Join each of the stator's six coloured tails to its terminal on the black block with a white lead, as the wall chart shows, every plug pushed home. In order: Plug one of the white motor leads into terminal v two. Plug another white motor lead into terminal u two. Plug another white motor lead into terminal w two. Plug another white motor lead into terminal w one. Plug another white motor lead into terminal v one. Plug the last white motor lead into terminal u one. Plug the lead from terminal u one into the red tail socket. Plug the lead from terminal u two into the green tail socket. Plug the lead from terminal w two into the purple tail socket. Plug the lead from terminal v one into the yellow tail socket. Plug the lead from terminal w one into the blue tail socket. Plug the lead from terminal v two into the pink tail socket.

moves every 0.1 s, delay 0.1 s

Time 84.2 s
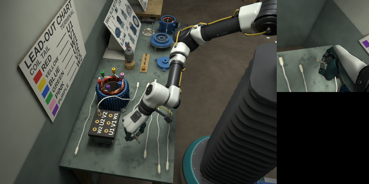C550 R490698357495600498418494444001t517533607i519553610m507545563r490543556l478541551e548639444

R490484504515497510500
R489484504515498511500
R489484504515498511500
R489484505515497511500
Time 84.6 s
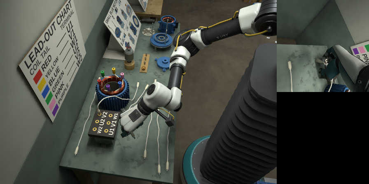C550 R485692359481597517421494439001t517533607i519553610m507545563r490543556l478541551e549642440

R489485504515497511500
R488485504515497511500
R488485504515498511500
R488485504515498511500
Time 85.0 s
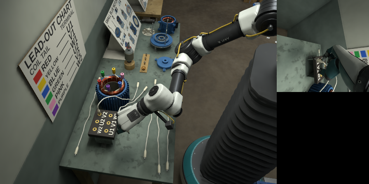C550 R479686362466588534424496435000t517533607i519553609m507545563r490543556l478541551e551648434

R487487506514498511500
R485489507514497511500
R481493510515497511500
R478497512515497511500t503511493m500501499r500500499
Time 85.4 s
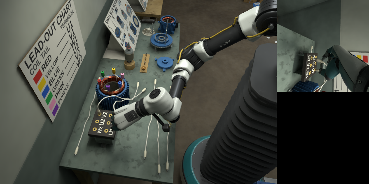C550 R473681365453573549427498432000t517533607i519553609m507545563r490543556l478541551e553652428

R476499513515497511500
R475499514514497511500
R475499514514497511500
R474498515514497511500
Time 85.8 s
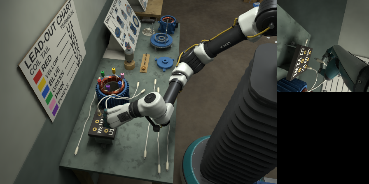C550 R462680371441555560429501429001t518533607i519553609m507546563r490543556l478541551e553653425

R474500514514498511500
R474502513514498511500
R477507511513497510500
R482510509511497509500
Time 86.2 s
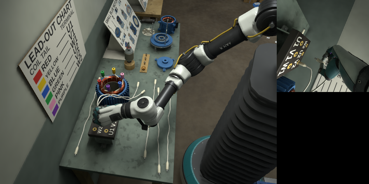C550 R451680377433533566431505428001t518533607i519553609m507546563r490543556l478541551e552654422

R488510506508498506500
R494508503505499504500
R498503501503499502500
hold
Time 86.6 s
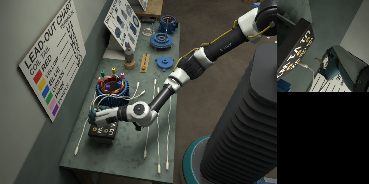C550 R446684380430521568432507427001t518533607i519553609m507546563r490543556l478541551e553655418

R501498500
hold
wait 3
R502497500
hold
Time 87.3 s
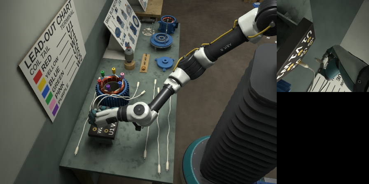C550 R446684380429520567432507427001t518533607i519553609m507546563r490543556l478541551e553655418

hold
hold
R501500499500500501500
R501502499
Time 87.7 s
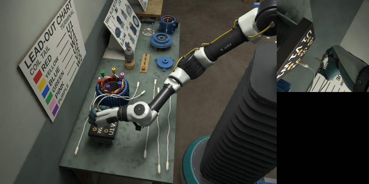C550 R446684380429520567432507427001t518533607i519553609m507546563r490543556l478541551e553655418

R501506499500500502500
R501509500500500503500
R501511499500500503500
R502512499500500503500
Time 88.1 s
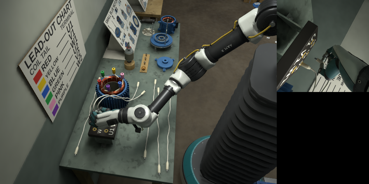C550 R446687380429518568432505427001t518533607i519553609m507546563r490543556l478541551e553656417

R502511499i502487491
R502509500
R501505500
R501504500
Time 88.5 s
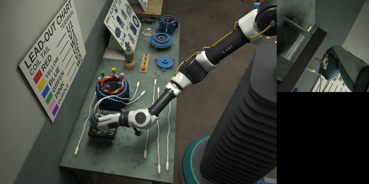C550 R446692379428517568432504427001t518533607i519553609m507546563r490543556l478541551e554657414

hold
hold
hold
R501499500
R501500500
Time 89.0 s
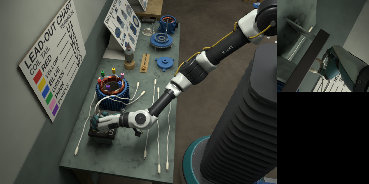C550 R446693379428517567432504427001t518533607i519553609m507546563r490543556l478541551e555657413

R501501500
R501501499
R501501499
R501502499
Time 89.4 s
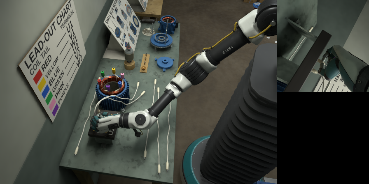C550 R446694379428517568432504427001t518533607i519553609m507546563r490543556l478541551e555657412

R501502500
R501503500
R501504500
hold
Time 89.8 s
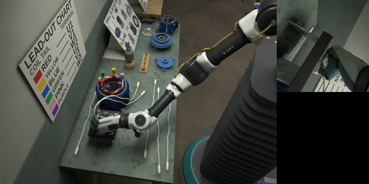C550 R446695379428517568432504427001t518534607i519553609m507546563r490543556l478541551e555657412

R502503500
hold
hold
hold
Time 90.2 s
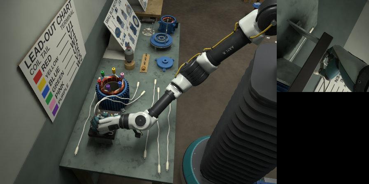C550 R446695379428517567432503427001t517534607i519553609m507546563r490543556l478541551e555657411

R501503501t504517489i504482487
Rt505520486i505479484
R501505501
R501506500t505521486
R502507500
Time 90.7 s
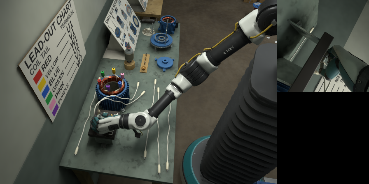C550 R446695379428517567432503427001t517534607i519553609m507546563r490543556l478541551e554657411

R502508500
R501508501
R501507501
R502508501
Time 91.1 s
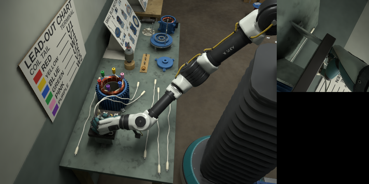C550 R446696379428516567432503427000t517534607i519553609m507546563r490543556l478541551e554657410

R502510501
R502511501
R502511501500500499500t504519487i505478482
hold
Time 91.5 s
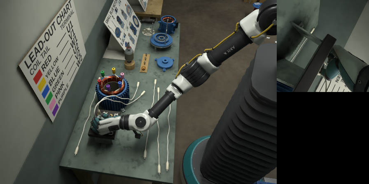C550 R446697379428516567432503427000t516534607i519554610m507546563r490543556l478541551e554657409

hold
hold
hold
R502507501
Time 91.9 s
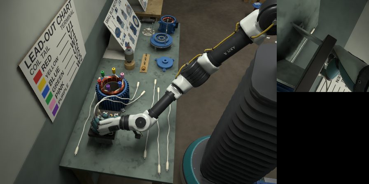C550 R446697379428517567432503427000t514535607i519554610m507546563r490543556l478541551e554657409

R502504501
R501502501
R501499501
R501497501
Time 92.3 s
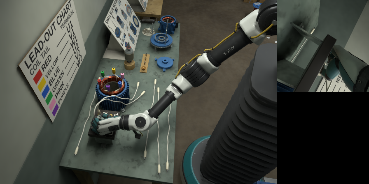C550 R446697379428517567432503427000t514535607i519554610m507546563r490543556l478541551e554657410

R501495501
hold
hold
hold
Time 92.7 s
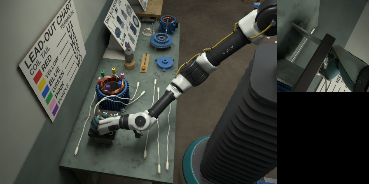C550 R446697379428518567432504427000t516534607i519553610m507546563r490543556l478541551e555657411

hold
R501498500t503517489i505480485
Rt502515490i504482486
Rt502511493i503486490
Rt501504498i501495497
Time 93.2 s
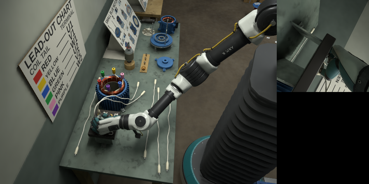C550 R446697379428517567432504427000t516534607i519554610m507546563r490543556l478541551e555657411

Rt500499500i500501500
Rt500497500i500503500
Rt500495500i500504500
Rt500489500i499514498m500499505r500498504l500500503
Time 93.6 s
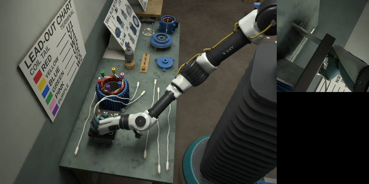C550 R446696379428517567432504427003t516533607i519556610m507546563r490543556l478541551e555657411

Rt501490500i499512498m500499506r500499503l500499503
Rt501499500i499506499m500500506r500498507l501498506
Rm500500506r500500504l501499503
R504497498t501504499r500500504l500501503
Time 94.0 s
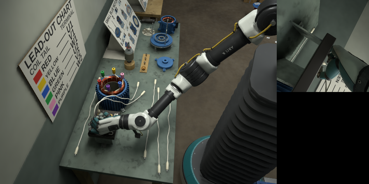C550 R446696379428517567432504427018t517523607i518568608m507545568r490541560l478540555e555657411

R507496496m499499504r500500502l500500502
R510494492r500500502
R513491490t500501500
R514488488r500499501l501500501
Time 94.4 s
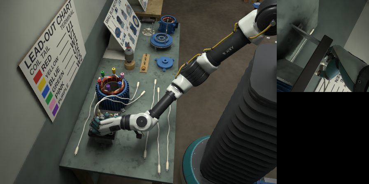C550 R448696378428517567432504427013t517527606i517567608m506544574r490541564l478540558e556658411

R515487488r500499501
R513485489
R512482490l500499501
R509482491
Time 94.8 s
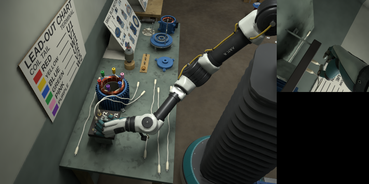C550 R453691373428517567432504427013t517528606i517567608m506544574r490540566l479540559e558660412

R508485493
R506489495
R504492497
hold
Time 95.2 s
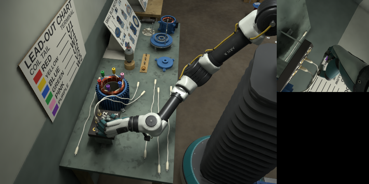C550 R456686370428517567432504427012t517528606i517567608m506544574r490540566l479539560e559660413

hold
hold
R503499498498501500500
R506499497495502499500
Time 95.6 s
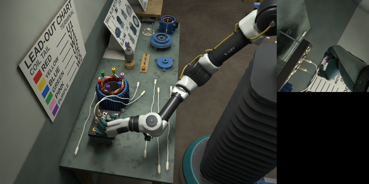C550 R456685370428517567432504427012t517528606i517567608m506544574r490540566l479539560e559660413

R510500495490504497500
R513500494487506496500
R515501492485507496500
R516501492484508496500
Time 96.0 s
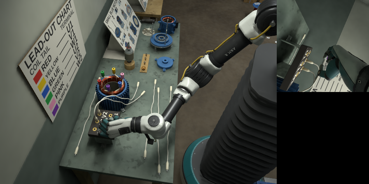C550 R460686368433530568428496431012t517528606i517567608m506544574r490540566l479539560e560661412

R516501492483508495500
R516500493483508495500
R516500493483508495500
R516500494483508495500t500499500
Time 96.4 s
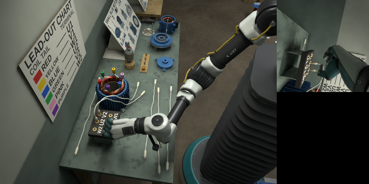C550 R466688365443549566420486441012t517528606i517567608m506544574r490540566l479539560e562662410

R516500493483508495500
R516500493483508495500
R517500493483508495500
R517500493483508496500
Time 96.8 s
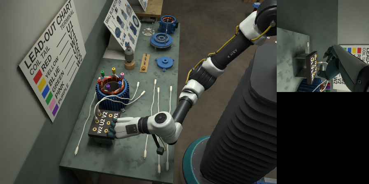C550 R473690362454568557413480454013t517527606i517567608m506544574r490540566l479539560e564663410

R517501493483508496500
R517502494483508495500
R517504494483507495500
R516506495483507495500
